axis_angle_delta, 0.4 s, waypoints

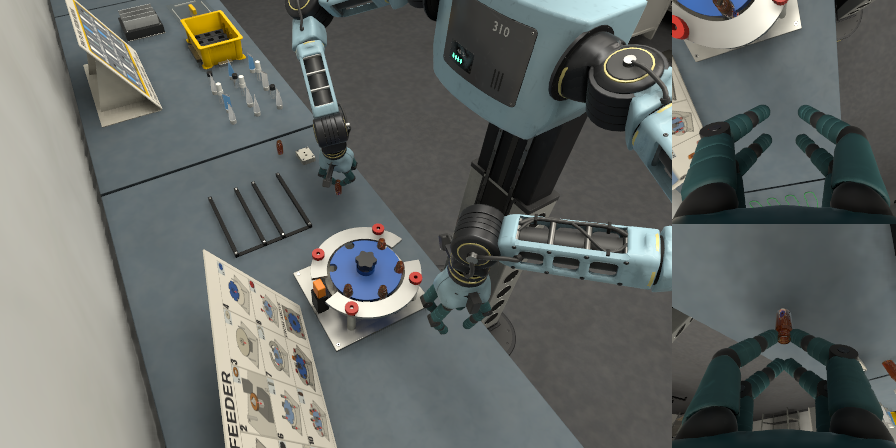R 271 -247 901, -24 -25 -94, 71 -71 1, 9, tips 18 -12 131, 19 13 131, -19 6 130, -19 -6 130. L 352 280 1031, 0 0 -100, -95 31 0, 28, tips 19 22 131, 19 -22 132, -19 -22 131, -19 22 131. Base. Camera 718 538 1753, -31 -57 -76, -87 50 -2

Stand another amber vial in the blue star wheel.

right position: 0.4 0.6 3.2; rotation: 0.60 0.43 0.67 0.8; gripper: 0.0; thumb: 0.0 0.5 -0.2; index: 0.0 -0.8 -0.3; middle: 0.0 -0.6 -0.3; ring: 0.0 0.6 -0.3
left position: 0.0 0.0 0.0; rotation: -0.26 0.96 -0.07 0.1; gripper: 2.8; thumb: 0.0 0.0 0.0; index: 0.0 -0.1 0.0; middle: 0.0 0.0 0.0; ring: 0.0 -0.1 0.0
base: 0.0 0.0 0.0
